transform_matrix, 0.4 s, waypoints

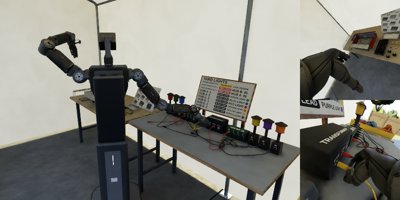R 41 -806 857, 16 -39 -90, -89 -46 4, 5, tips 15 26 91, 15 50 92, 5 36 62, -8 34 55, -18 33 50. L 480 304 1435, 0 0 -100, -100 0 0, 81, tips 13 10 103, 18 -89 104, 3 -90 105, -11 -90 102, -24 -88 86. Base. Camera -1462 -54 1570, 95 -16 -28, -16 -99 0
right matrix: 0.436 -0.885 0.162 0.041 -0.794 -0.464 -0.393 -0.806 0.423 0.043 -0.905 0.857; gripper: 0.005; thumb: 0.015 0.026 0.091; index: 0.015 0.050 0.092; middle: 0.005 0.036 0.062; ring: -0.008 0.034 0.055; little: -0.018 0.033 0.050
left matrix: 0.001 -1.000 -0.001 0.480 -1.000 -0.001 0.000 0.304 0.000 0.001 -1.000 1.435; gripper: 0.081; thumb: 0.013 0.010 0.103; index: 0.018 -0.089 0.104; middle: 0.003 -0.090 0.105; ring: -0.011 -0.090 0.102; little: -0.024 -0.088 0.086
base: 0.000 0.000 0.000

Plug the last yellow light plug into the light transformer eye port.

right gripper: 0.000; thumb: 0.015 0.030 0.091; index: 0.016 0.044 0.092
left matrix: 0.001 -1.000 0.000 0.479 -1.000 -0.001 0.000 0.304 0.000 0.000 -1.000 1.435
